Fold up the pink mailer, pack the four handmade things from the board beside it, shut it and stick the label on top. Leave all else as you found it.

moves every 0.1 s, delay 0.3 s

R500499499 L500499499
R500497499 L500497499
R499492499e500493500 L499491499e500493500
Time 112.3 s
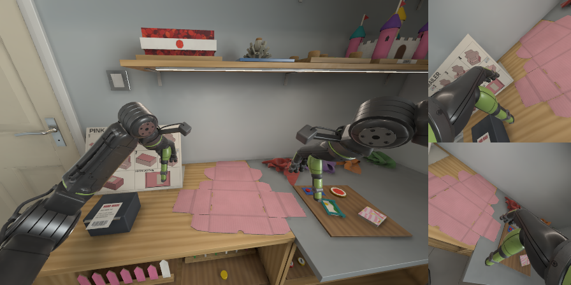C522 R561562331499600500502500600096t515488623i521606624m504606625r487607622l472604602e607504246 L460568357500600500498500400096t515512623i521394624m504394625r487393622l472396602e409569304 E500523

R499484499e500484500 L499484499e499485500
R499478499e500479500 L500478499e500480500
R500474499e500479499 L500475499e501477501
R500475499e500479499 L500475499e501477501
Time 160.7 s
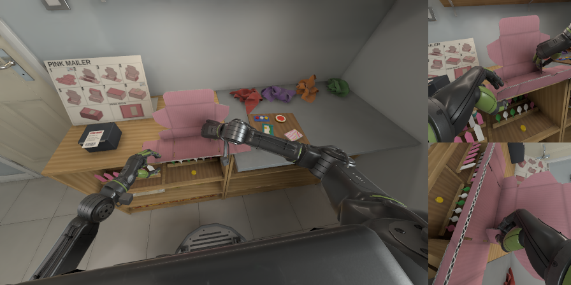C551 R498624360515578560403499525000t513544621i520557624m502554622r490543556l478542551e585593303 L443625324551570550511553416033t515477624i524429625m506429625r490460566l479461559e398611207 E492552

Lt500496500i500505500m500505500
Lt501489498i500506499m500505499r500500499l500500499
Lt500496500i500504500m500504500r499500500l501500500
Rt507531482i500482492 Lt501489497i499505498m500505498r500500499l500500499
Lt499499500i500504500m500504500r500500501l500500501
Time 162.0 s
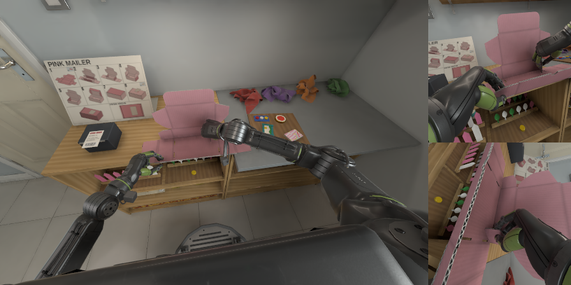C551 R498624361515578561403498526000t514543621i527556624m503553622r490543556l478542551e585593303 L444626325551570550511552415006t515462623i523441624m506442624r490460565l479461559e400613209 E492552

Lt504471485i498514494m499514493r500500497l501499497
L500499502500501501500t505467480i498516493m499518490r500500497
L500498504499507504500t505468481l501499498
L501496506499513507500i497517493m499519490r500500497l500500498
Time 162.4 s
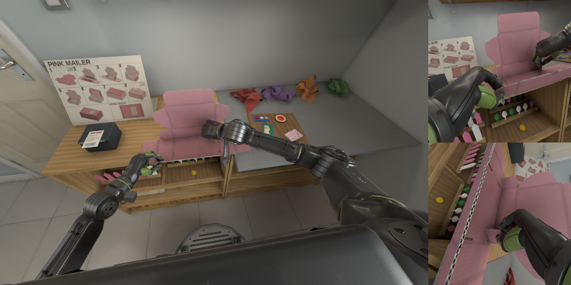C551 R498624360515578560403499525000t512544620i520557624m502554622r490543556l478542551e585593303 L444626325551570550511552415000t515457621i522444623m506444623r490460563l479461557e400613209 E492552

L501496507498515509500t505468480l500500498e457468530
L501496507498516510500m500518490r500499497l500500498
L502496507498516510500
L501497508498515509500t505467479i495516492l500499498
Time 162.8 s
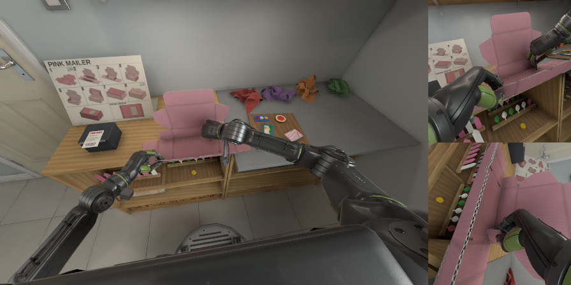C551 R498624360515578560403499525000t512544620i520557624m502554622r490543556l478542551e585593303 L444625326552574543496552415000t516457622i524445624m505445623r490460560l479460554e391607215 E492552

L502497508498515509500
L502496508499515510500r499499499
Rt509531482m503485491 L503495508499516510500
L505495508498516509500
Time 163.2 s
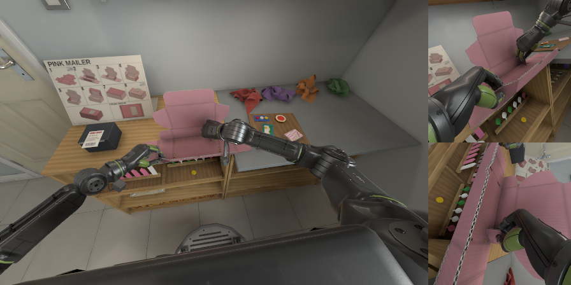C551 R498624360515578560403499525000t512544620i520557624m502554622r490543556l478542551e586593303 L444624329549583529469547417000t516457622i522444624m505446623r490459557l478459552e376591229 E492552

L506495508498516509500t505467480i500518491m499516490r500498499l500499499
L507495509499515510500
L509495510499515510500
L511495509499514509500t502474486i497512494m498512493
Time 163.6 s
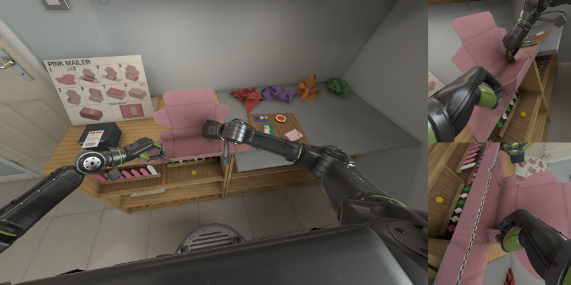C552 R498624360515578560403499525000t513544621i520557624m504554622r490543556l478542551e586593303 L445623331542590516444539427000t516457622i520444624m505446623r490458556l478459551e375588240 E492552

L508496506499509505500t500490497i498504499m499505498
Lt500501500i499498501m499500500r500501500
Lt501503500i501496501m500498500
Lt501504499i500494500m500496499
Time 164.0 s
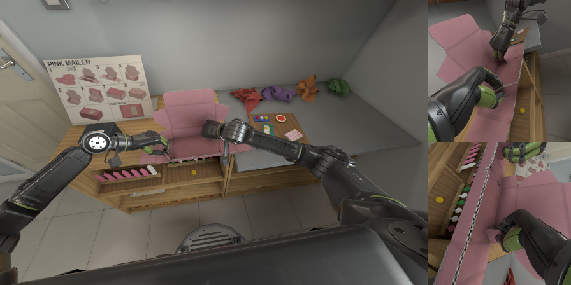C552 R498624360515578560403499525000t513544621i520557624m504554622r490543556l478542551e586593302 L449621334532595507424530442000t516457622i522445623m507445624r490457556l478458550e379590252 E492552

Lt500509501i501492501m500492500r500500503l500501501
Lt499511502i501495501r500501504l501502505
Lt499511502m500495501r500502507l501503505
L502500502500499501500t499509501i500498500m500497501r500500504l501502506
